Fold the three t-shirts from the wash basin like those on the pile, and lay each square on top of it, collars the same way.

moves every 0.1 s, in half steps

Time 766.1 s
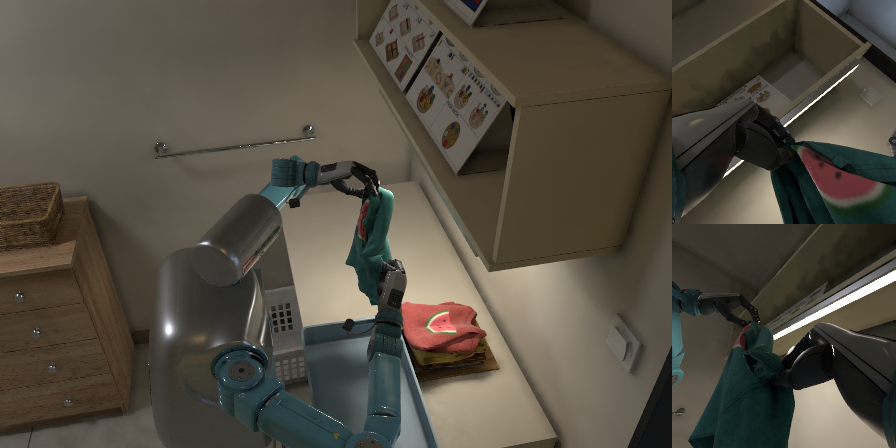C537 R523745533487518598547414522000t513538626i518549625m505549625e507762411 L516712562578561488439579509001t513461623i522446625m505443624e463742632

R501474491496496469500 L498502505
R503472490497498471500 L498502505
R501472493497498471500 L499502507
R501474493499496470500 L499502507
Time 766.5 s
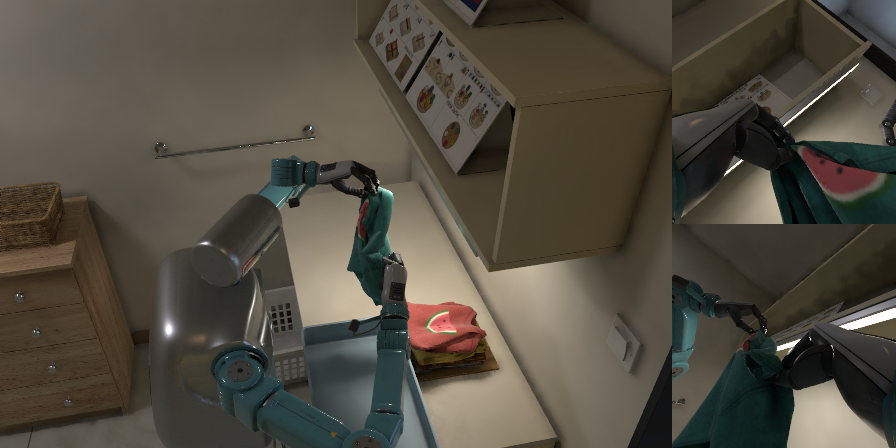C537 R523740531490523597527407525000t513538626i518549625m505549625e506758410 L515712563578561488439579509001t513461623i522446625m505443624e461743633

R501474491499496470500 L499500507
R503474490497496471500 L499500507
R503474490496496469500
R503472490496496469500 L500500504503500501500
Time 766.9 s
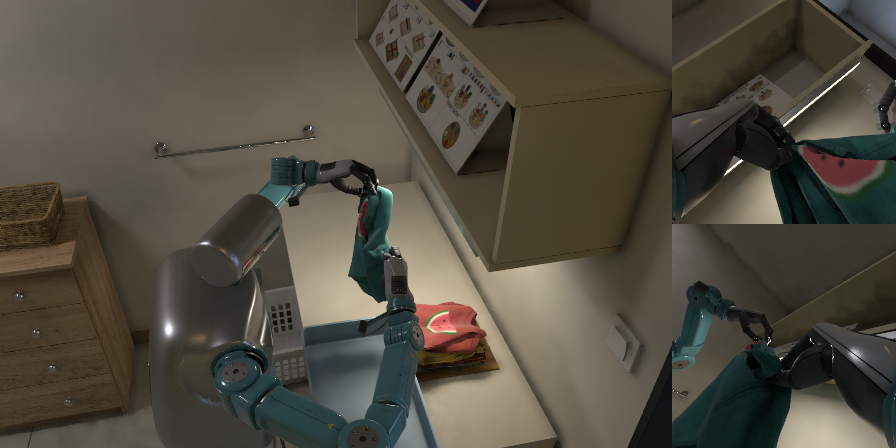C537 R524735529492526596508404527000t513538626i518549625m505549625e506750410 L515712565578561488439579509001t513461623i522446625m505443624e460743634

R502468488495504478500 L499500507
R500464485494516490500 L498500512500500500500
R501462480491524499500 L498502512499500498500
R502460478490526502500 L498502512
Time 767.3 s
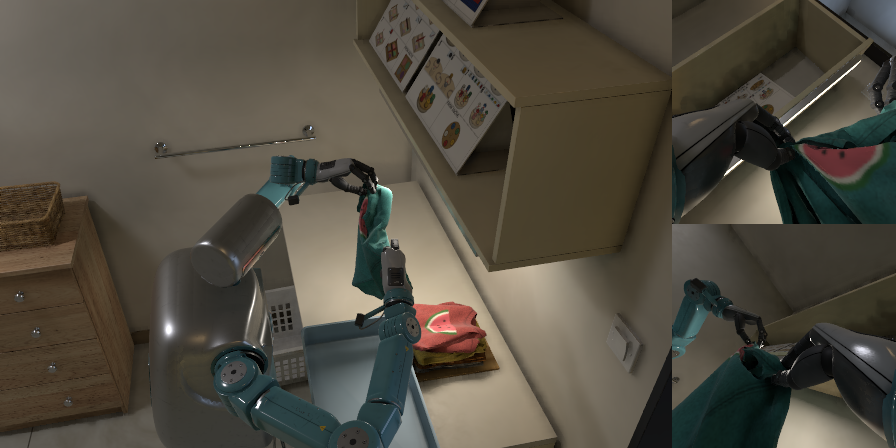C537 R525727525505532595503405532000t513538626i518549625m505549625e502746406 L515713567578561489440579509001t513461623i522445625m505443624e459744635

R503460480490526502500 L499502513
R500460483489526500500 L499500513
R500462483489526500500 L499500513499500498500
R503464480492526501500 L498500512
